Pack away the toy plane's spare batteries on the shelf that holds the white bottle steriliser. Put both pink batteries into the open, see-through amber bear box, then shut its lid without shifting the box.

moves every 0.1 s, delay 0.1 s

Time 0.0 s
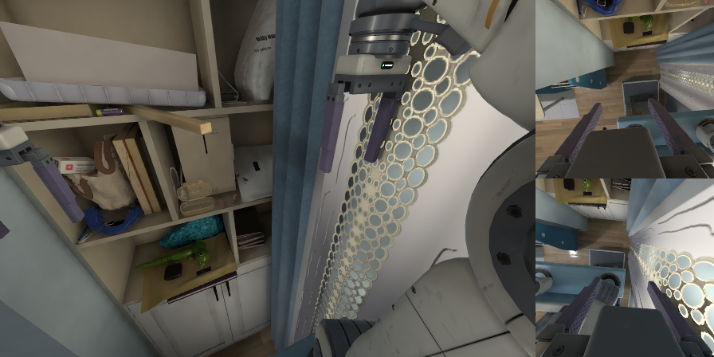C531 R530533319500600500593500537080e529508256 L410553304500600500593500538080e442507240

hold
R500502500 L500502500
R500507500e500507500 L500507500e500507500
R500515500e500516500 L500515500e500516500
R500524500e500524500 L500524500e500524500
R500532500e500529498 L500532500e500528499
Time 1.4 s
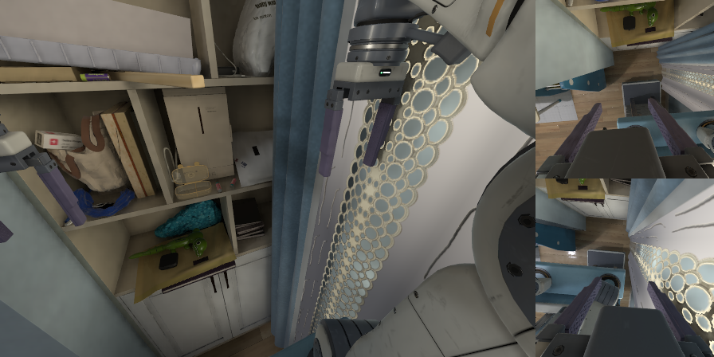C531 R534535314500600500593500536080e533508250 L414554299500600500593500537080e447506235

R500529500e500529500 L500529500e500529500
R500526500e500529501 L500526500e500529500
R500520500e500526503 L500520500e499527501
L500512500
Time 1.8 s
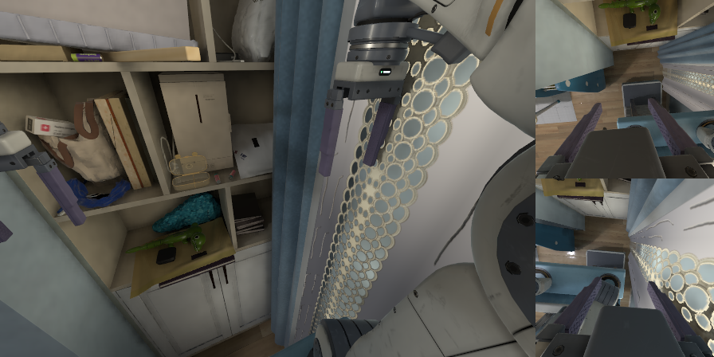C531 R529541318500600500593500537080e528514254 L409560303500600500593500537080e442513239

R500505500
hold
hold
hold
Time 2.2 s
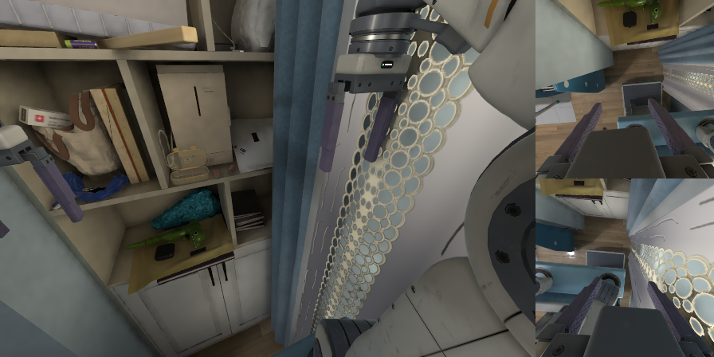C531 R532534319500600500593500536080e530509257 L412553305500600500593500537080e444508241

hold
R500501500500500500460
R499502501500500500460
R498504503501500500460
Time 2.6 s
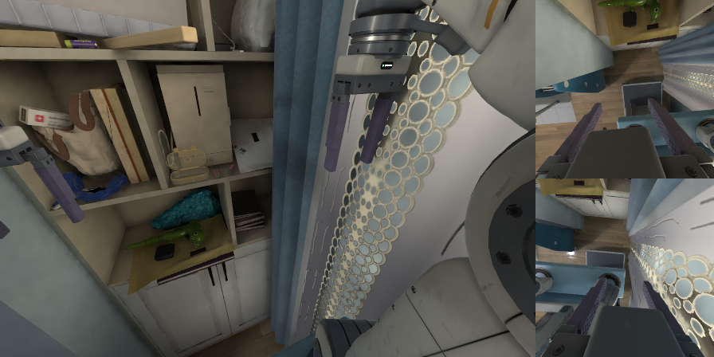C531 R532534319500600500593500536047e530509257 L412554305500600500593500537080e444507241

R495507508502500501500
R493511512503500501500
R489516518504500502500
R485520521505500502500
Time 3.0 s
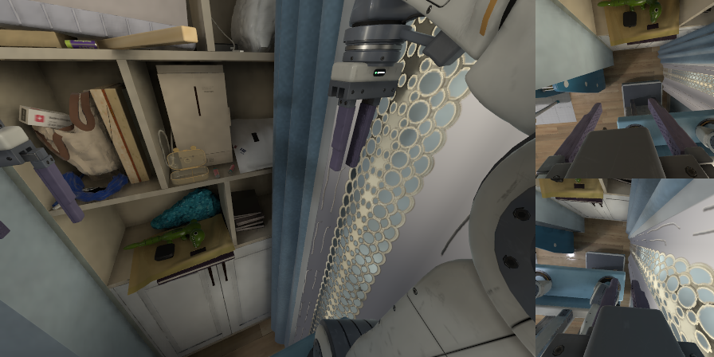C531 R530537322499600502593500536022e531509257 L412554305500600500593500537080e444507241

R481524525506499503500
R477526527507499503500
R472528530508499503500
R468529532509500504500
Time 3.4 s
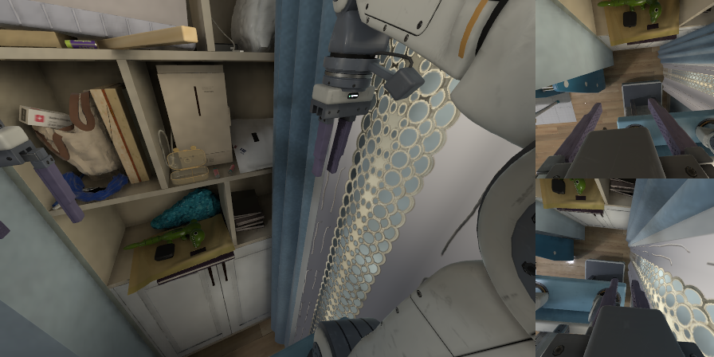C531 R525544329497600508593500537022e532509257 L412554305500600500593500537080e444507241

R462530533509500504500
R458531534510500505500
R453530534510499505500
R451529535510499505500
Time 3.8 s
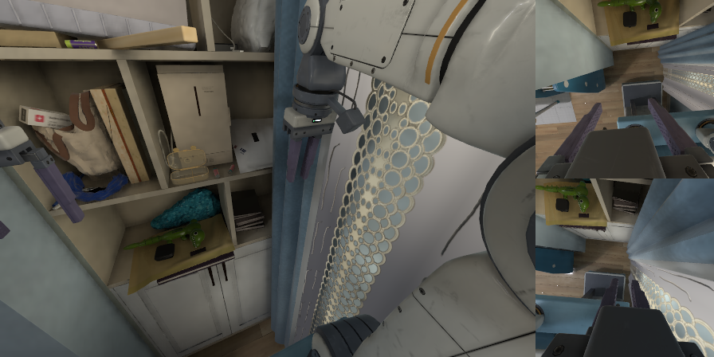C531 R513553340493598517593500537022e534509259 L411554305500600500593500537080e444507241

R448526535511499505500
R446524536511499505500
R445521536511499505500
R444518536511499505500
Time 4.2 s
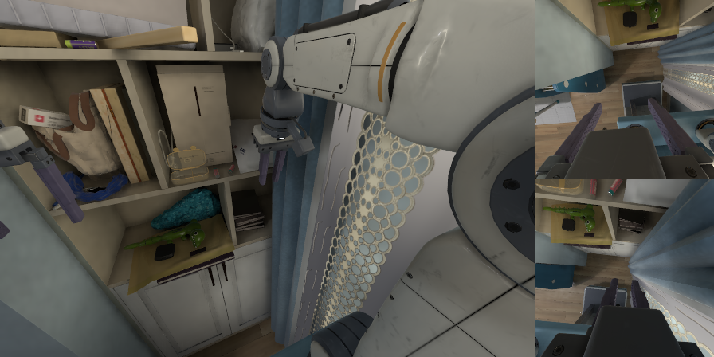C531 R498561351488595528592500538022e534508265 L412554305500600500593500537080e444507241

R445515536511500505500
R446512536511500505500
R449509537510499505500
R453508537510499505500
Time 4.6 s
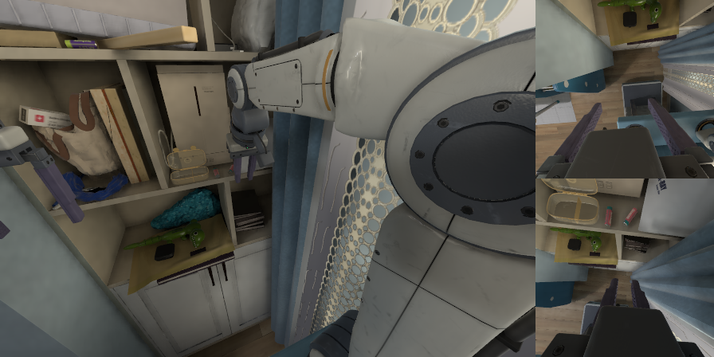C531 R481566362484591538592500538022e530507274 L412554305500600500593500537080e444507241

R458505537509499504500
R462504535508500504500
R466502533508499503500
R470501531507499503500
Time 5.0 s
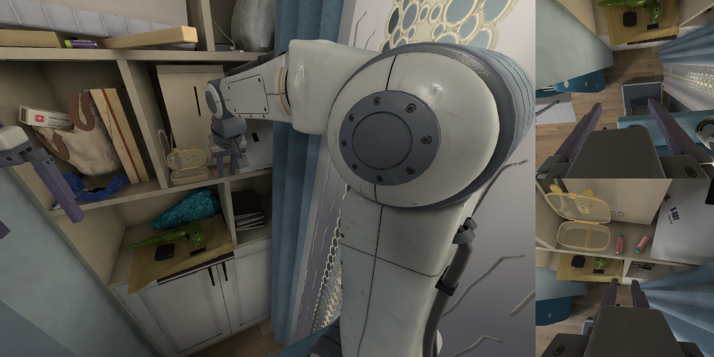C531 R468568373480587546592500539022e524508283 L411554305500600500593500537080e444507241

R476500528506499503500
R482500524505500503500
R488500518504500502500
R492499513
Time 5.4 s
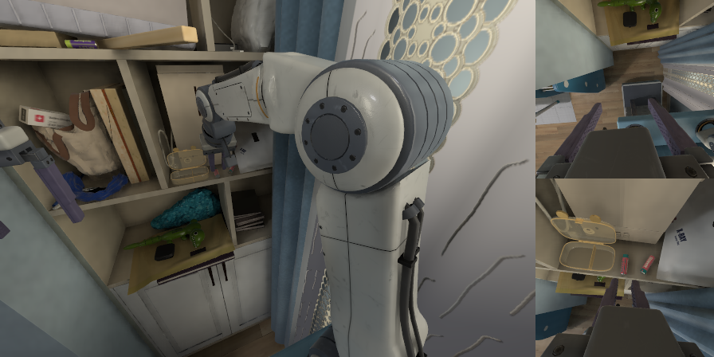C531 R461568382478583551592501540022e519510289 L412554305500600500593500537080e444507241

hold
R498499504
hold
hold
